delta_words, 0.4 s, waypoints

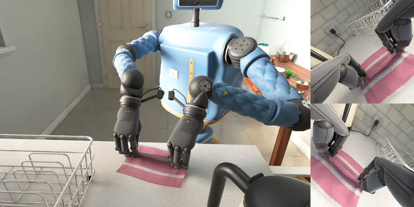R -69 410 514, 4 100 -1, -22 0 -98, 0, tips 16 37 124, 24 51 125, 6 50 124, -13 48 121. L 59 409 469, -4 100 3, 45 0 89, 0, tips 16 -38 124, 24 -51 125, 6 -51 124, -13 -48 121. Camera 1346, 0 43 90, 100 1 0

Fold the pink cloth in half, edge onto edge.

R right 10 up 50 away 20 tipaway 0 open 1t504530487i499483492m500493496r501500500 L right 10 up 50 away 20 tipright 1t504472488i499517492m500507496r500500500
